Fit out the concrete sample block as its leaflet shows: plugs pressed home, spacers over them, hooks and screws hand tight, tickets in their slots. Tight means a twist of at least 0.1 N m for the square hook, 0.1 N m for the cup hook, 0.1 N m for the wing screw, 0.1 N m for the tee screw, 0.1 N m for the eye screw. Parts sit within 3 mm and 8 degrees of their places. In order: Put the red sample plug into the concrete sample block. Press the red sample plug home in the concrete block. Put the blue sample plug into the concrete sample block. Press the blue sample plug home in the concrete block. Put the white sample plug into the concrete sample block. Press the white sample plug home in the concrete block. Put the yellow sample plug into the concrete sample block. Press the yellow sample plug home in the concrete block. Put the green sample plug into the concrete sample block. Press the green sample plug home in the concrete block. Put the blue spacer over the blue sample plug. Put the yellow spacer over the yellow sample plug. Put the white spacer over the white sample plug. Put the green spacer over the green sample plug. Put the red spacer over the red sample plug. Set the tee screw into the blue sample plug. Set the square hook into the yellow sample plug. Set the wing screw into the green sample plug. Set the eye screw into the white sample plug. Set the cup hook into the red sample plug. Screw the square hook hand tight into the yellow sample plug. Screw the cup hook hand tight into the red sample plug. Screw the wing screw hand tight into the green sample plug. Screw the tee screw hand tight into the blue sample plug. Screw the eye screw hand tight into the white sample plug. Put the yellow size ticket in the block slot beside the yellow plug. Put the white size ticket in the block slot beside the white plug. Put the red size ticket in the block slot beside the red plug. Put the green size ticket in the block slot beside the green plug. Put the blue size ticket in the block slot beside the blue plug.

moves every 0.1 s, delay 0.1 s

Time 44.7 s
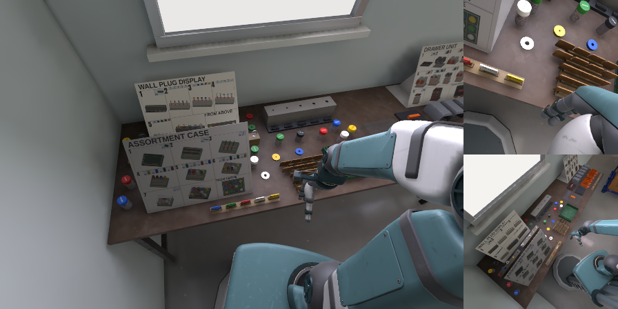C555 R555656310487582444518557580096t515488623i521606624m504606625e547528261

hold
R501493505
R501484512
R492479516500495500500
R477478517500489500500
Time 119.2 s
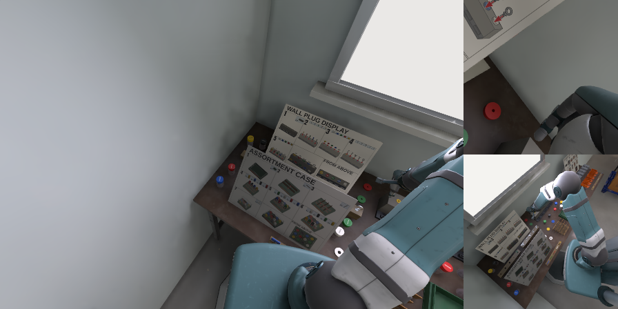C555 R655690340517596477547512587017t515525625i515569625m506543574e597561295

R462501510485474502500
R462502509485473502500
R463501508486473502500
R462501508487473502500
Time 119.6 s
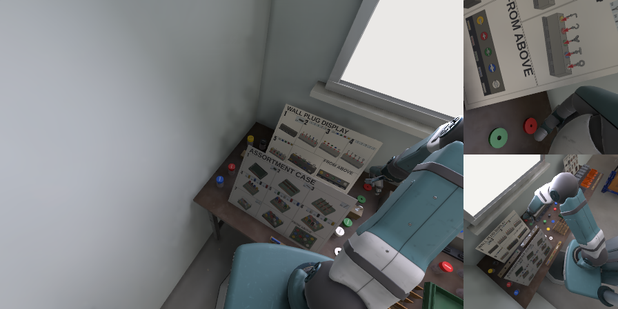C555 R639690343527590465509534594017t515525625i515569625m506543574e591559300

R462501507488473502500
R462501507488472502500
R464502508488472502500
R467503509489472503500
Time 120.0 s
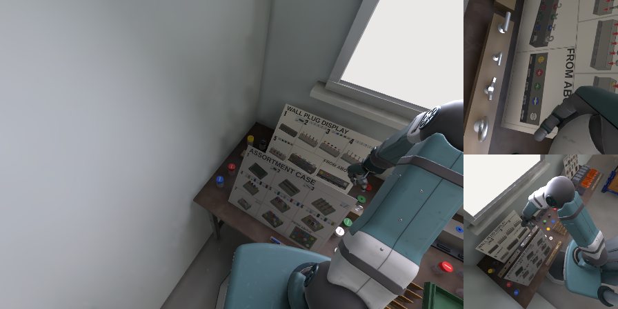C555 R624690346541584463470550581017t515525625i515569625m506543574e584558305

R469502509489472503500
R469500509490472503500
R470501508490472503500
R472502508490472504500
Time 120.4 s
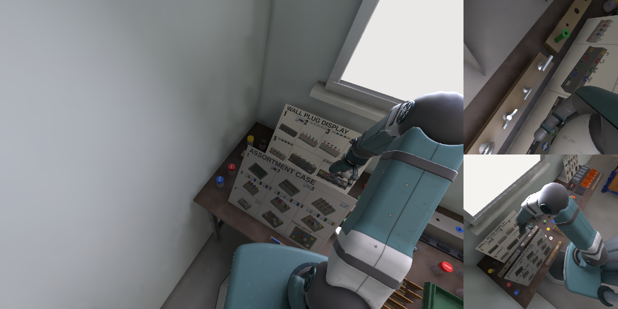C555 R610691351552580471438559552017t515525625i515569625m506543574e577559310

R473503509490472504500
R473503509490472505500
R473502510490472505500
R474501511491472506500
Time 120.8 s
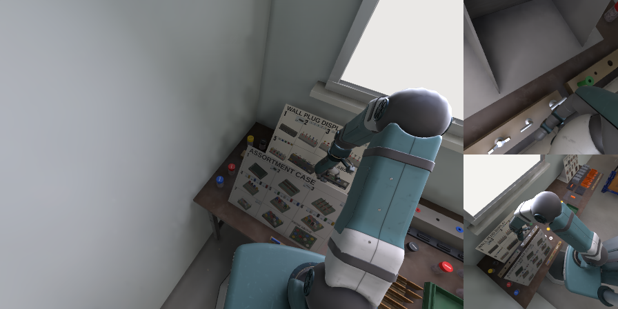C555 R598692355557581483420559511017t515525625i515569625m506543574e571563316

R476501511491473506500
R478501512491473507500
R479501512491472508500
R479501513491472509500
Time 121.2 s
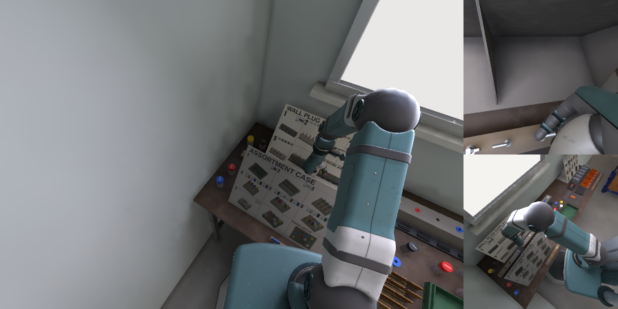C555 R588692361553585495418549469017t515525625i515569625m506543574e565568321

R478501513490473509500
R479501514490474510500
R479502514491474511500
R478502513491474512500
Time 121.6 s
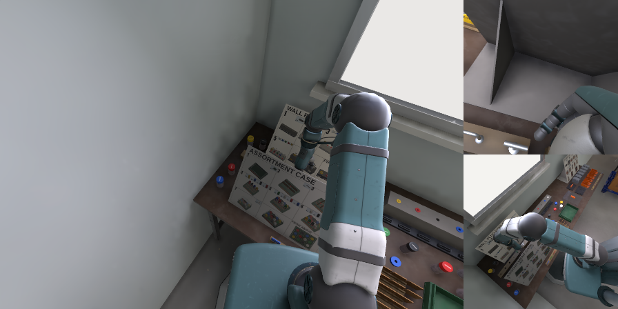C555 R578693367540592502433530432017t515525625i515569625m506543574e560576327

R477501513491474513500
R479502514491475513500
R482507513491479512500
R485514510492483511500
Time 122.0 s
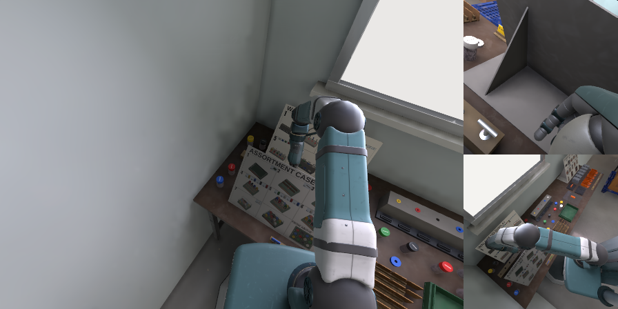C555 R567694373521598500461509408017t515525625i515569625m506543574e555587332

R491518505496490507500
R497518501499497502500
R500511499
hold
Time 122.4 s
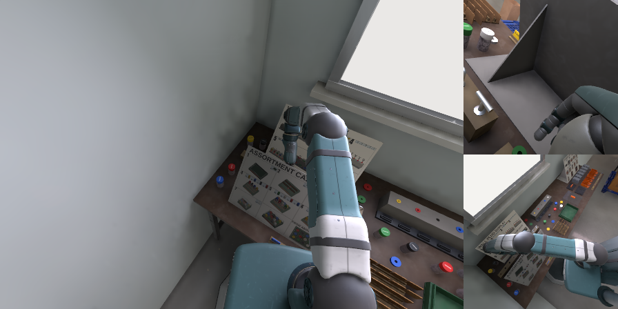C555 R564701375513599496472500404017t515525625i515569625m506543574e554596335

R500500500
hold
R500501500
R501506499
R502512497
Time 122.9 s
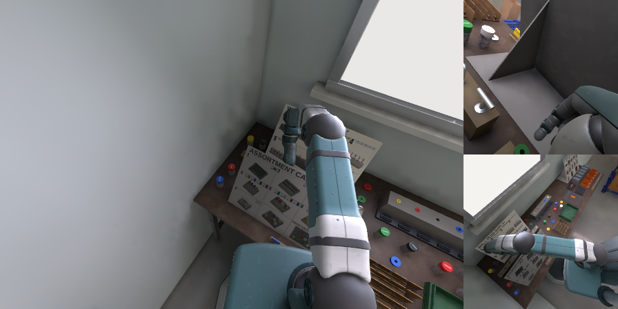C555 R564702375513599497472501404017t515525625i515569625m506543574e554596335

R502516496
R501517496
R500514498
R500511499
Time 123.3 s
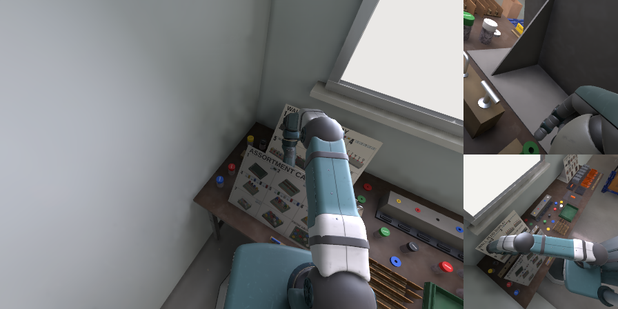C555 R564709373513599497472500404017t515525625i515569625m506543574e555601336

R501505500
hold
R500500499
hold
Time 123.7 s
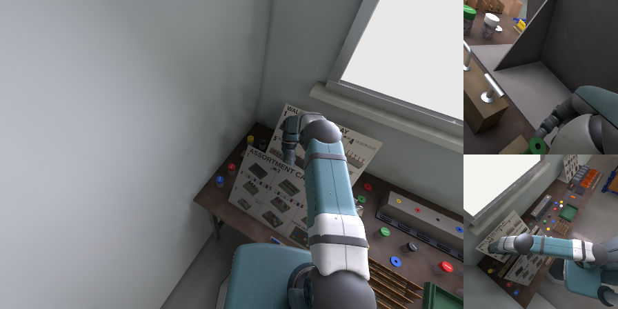C555 R564711373513599497472500404017t515525625i515569625m506543574e555602336

R500500500t500507499i500496500
hold
Rt500506500i500495500
Rt500503500i500495500
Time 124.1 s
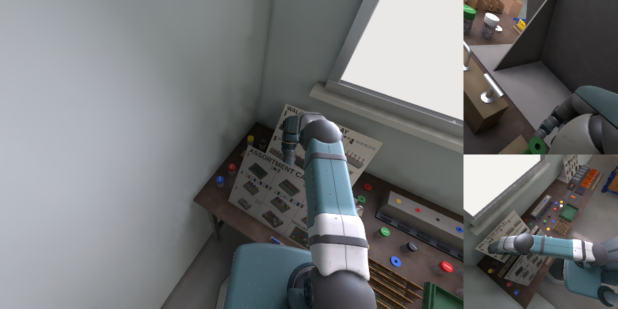C555 R564711373513599497472500404010t515530624i516566625m506543574e555602336

Rt500503500i500495500
Rt500504500i500495500
Rt500504500i500495500
Rt500504500i500495500
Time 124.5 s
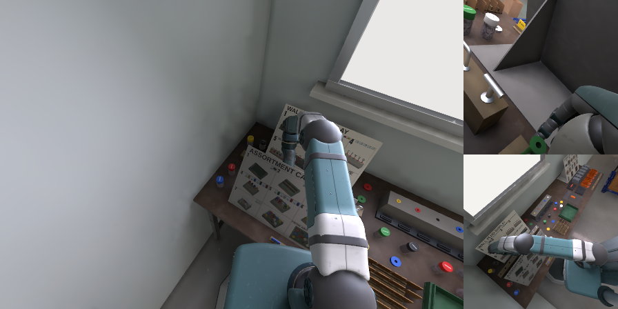C555 R564711373513599497472500404003t515534624i516560626m506543574e555602336

Rt500501500i501494500
Rt500502499i500497499
Rt500507498i501494498m500500498
Rt501508497m501500497
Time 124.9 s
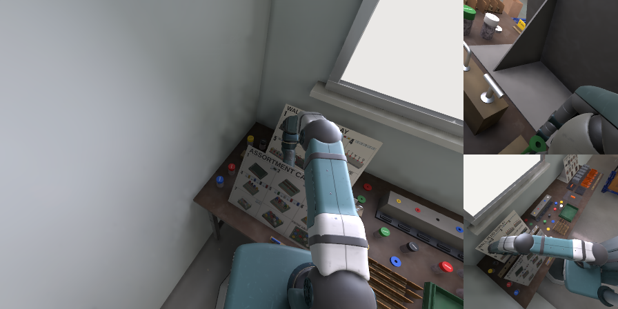C555 R564711373513599497472501404001t515534625i516557626m506543574e555602336

Rt501509498i501494498
Rm500500497
Rt501507498i501493498m500500497
Rm500500497
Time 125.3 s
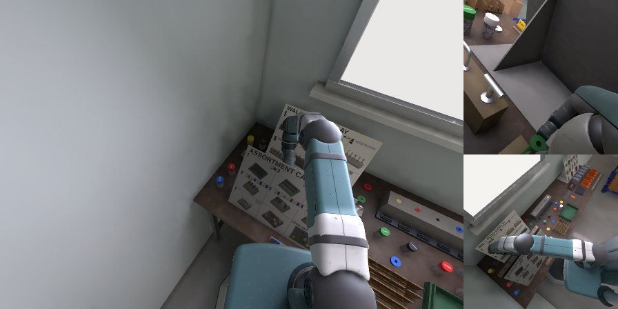C555 R564711373513599497472501404000t515536625i516557626m506544571e555602336

hold
Rm500500497
R501498500
R501496501500500500500
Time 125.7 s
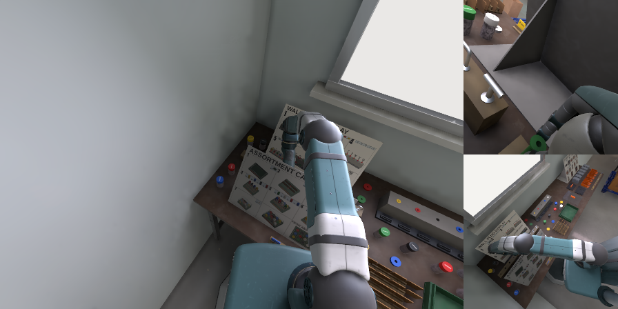C555 R564711373513599497472500404000t515536624i516557626m507544567e555602336

R501493501m500501498
R500489501
R500484501
R500481500
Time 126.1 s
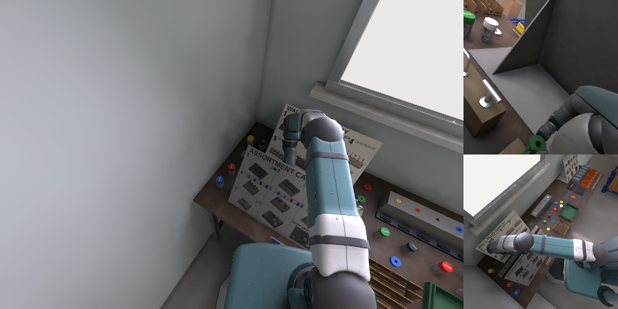C555 R565706373513599497472501404000t515536624i516557626m507545565e555598335

R501482500
R501485500
R500491500
hold
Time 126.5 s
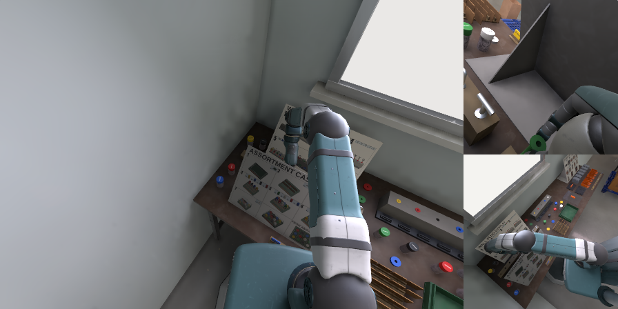C555 R565700373513599497472501404000t515536624i516557626m507545565e555593334

hold
hold
R506494496502505497500
R513486492504512493500
R518479487506518490500
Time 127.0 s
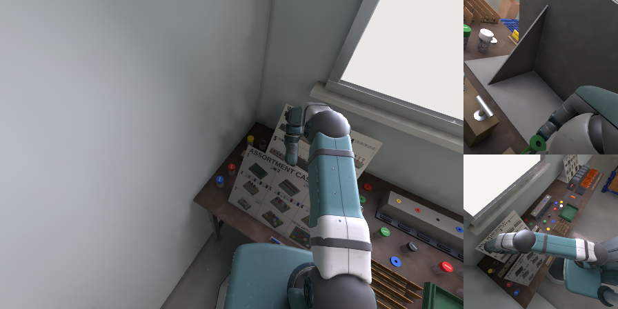C555 R567698372516599498466504406000t515536624i516557626m507545565e556588332

R521476485507522488500
R524474485507525487500
R527474486507526487500
R527475486507526488500
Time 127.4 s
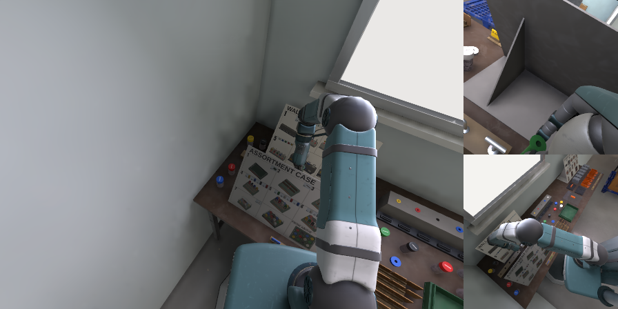C555 R577687366534594500439522424000t515536624i516557626m507545565e562572325

R526477487507527489500
R526481490506527489500
R527484491506527490500
R528488492506527491500
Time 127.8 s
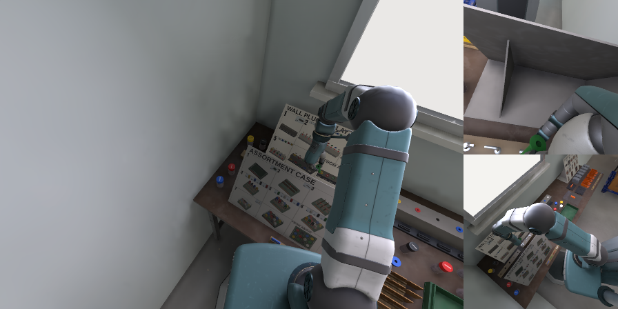C555 R590678361548588492419540456000t515536624i516557626m507545565e567561316

R527492492506528491500
R527495493506528491500
R529496494507528492500
R531498493507528492500
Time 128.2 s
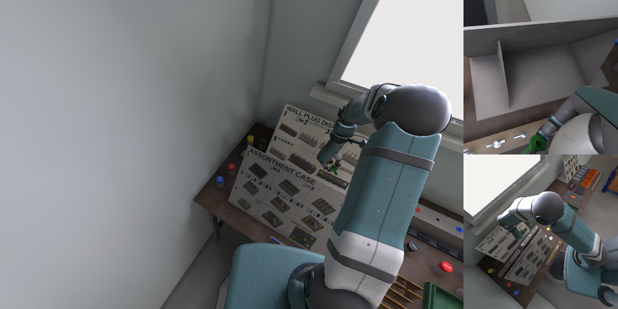C555 R602674357553582478416553497000t515536624i516557626m507545565e573558311

R532499493507528493500
R533500493507528494500
R534500493507528494500
R535500493507528494500
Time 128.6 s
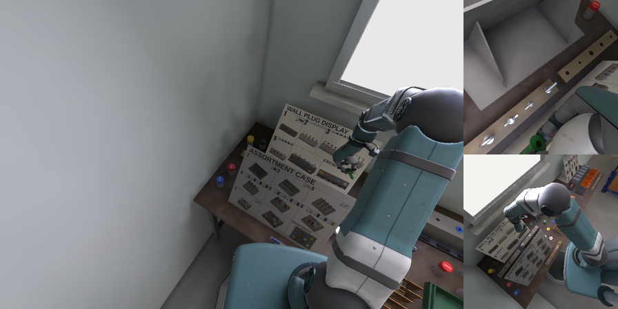C555 R616674353549580464429560537000t515536624i516557626m507545565e580557306

R537500492507528495500
R536500492507528495500
R535500491508528495500
R535500490508528495500
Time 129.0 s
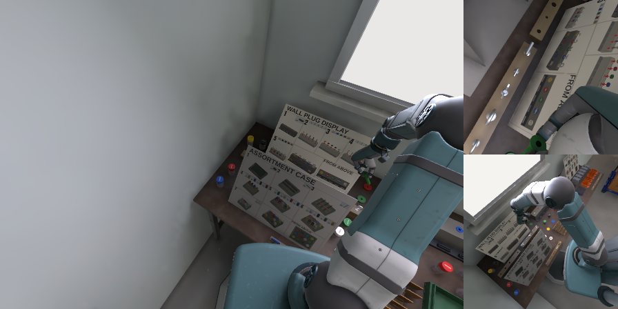C555 R632674349537581454457559569000t515536624i516557626m507545565e586557302

R536499489508528496500
R537498488509528496500
R538498487509528496500
R538498486509528496500
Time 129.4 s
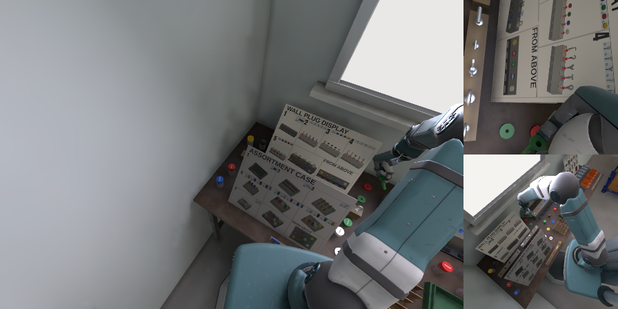C555 R647674344521585452495550586000t515536624i516557626m507545565e593558296

R539498485510528496500
R538499484510527496500
R537501483511527496500
R537502482511527496500
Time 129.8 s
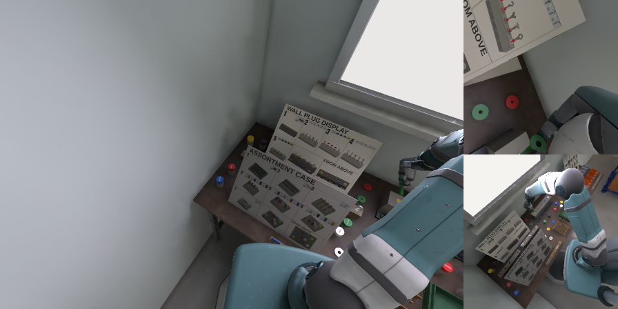C555 R663673338506591459535536586000t515536624i516557626m507545565e599559291

R537502481511527497500
R538502480512527497500
R539502479513527496500
R538504476513526496500
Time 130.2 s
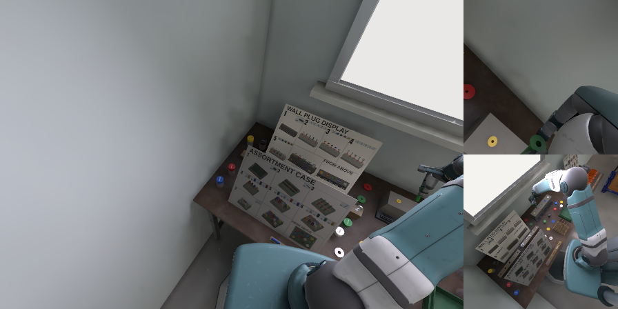C555 R679675330496597476569520569000t515536624i516557626m507545565e605562285

R535506474514526496500
R533508475515526495500
R533509476515525495500
R530513477514522496500
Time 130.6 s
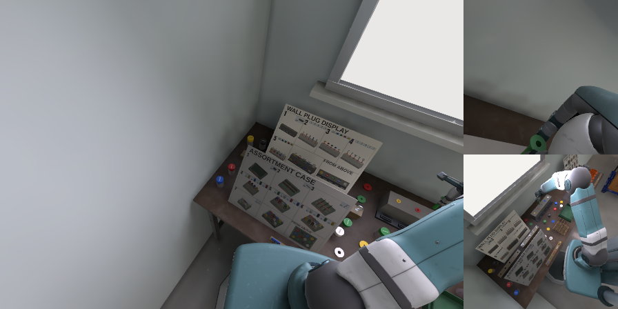C555 R694677321497600499592503539000t515536624i516557626m507545565e611566279

R526516480513519496500
R516519487508511497500
R505519495
R500512498
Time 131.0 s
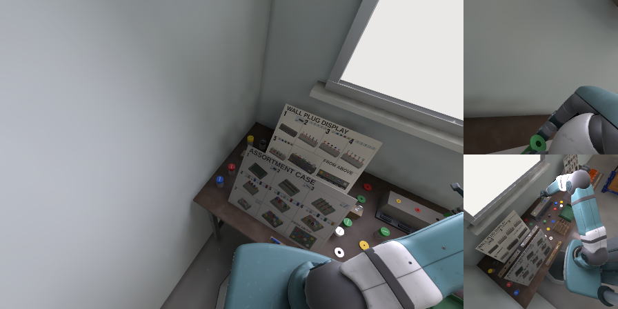C555 R703685315503599515598495517000t515536624i516557626m507545565e616573277

R500504499500500500500
hold
hold
R499506499500501500500
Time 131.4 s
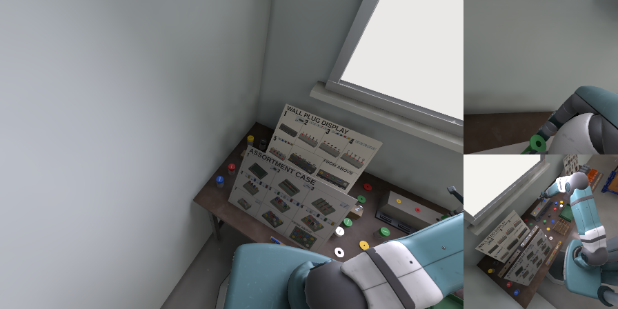C555 R703687314503599515598495517000t515536624i516557626m507545565e616573277

R499512499501502500500
R499513499
R500512500
R500514500
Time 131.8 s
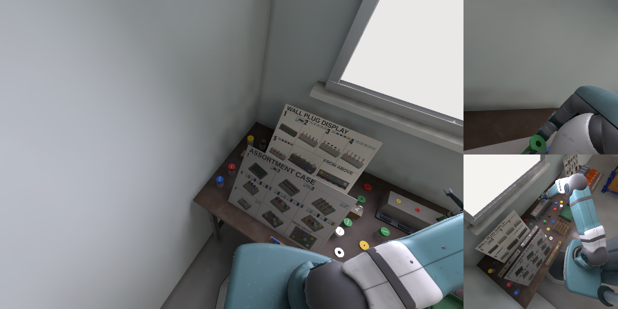C555 R703691314503599516599495515000t515536624i516557626m507545565e618577278

R500517499
R500517499
R499515500
R499509500500500500500
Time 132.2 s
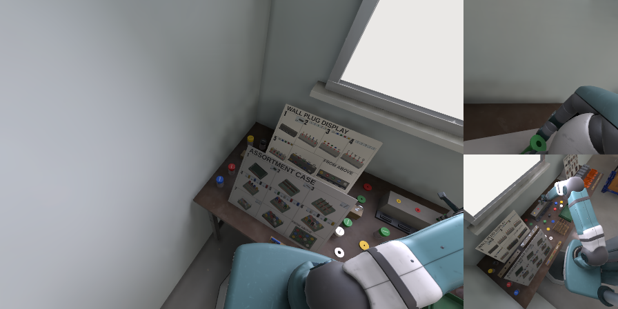C555 R703698313503599516599495515000t515536624i516557626m507545565e620582278

hold
R500500500
hold
Rt501505499i501494498
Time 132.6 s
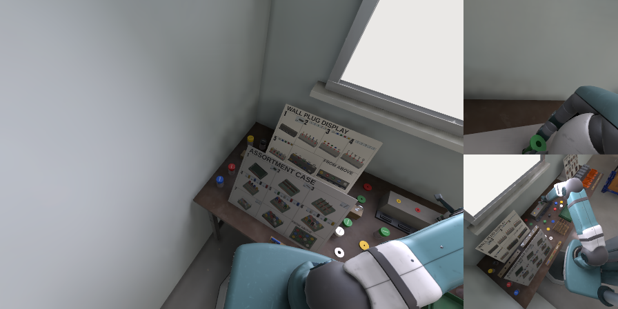C555 R703700314503599516599495515000t515536624i516557626m507545565e620582278

Rt500502500i500498500
Rt500499500i500501500
Rt500497500i500503500
Rt500495499i499505499
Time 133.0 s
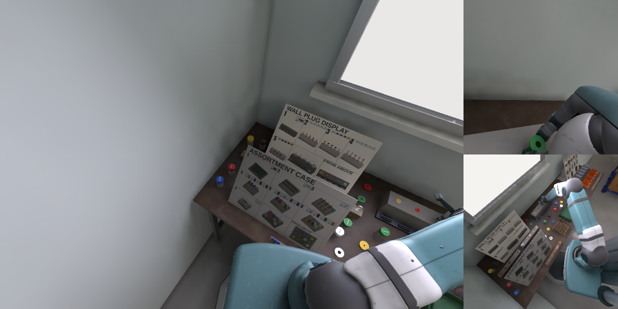C555 R703700314503599516599495515002t515534625i516558626m507545565e620582278

Rt500488499i499513499m500498503
Rt500492500i499510500m500499505
Ri500506500m500501504
Rm500501504
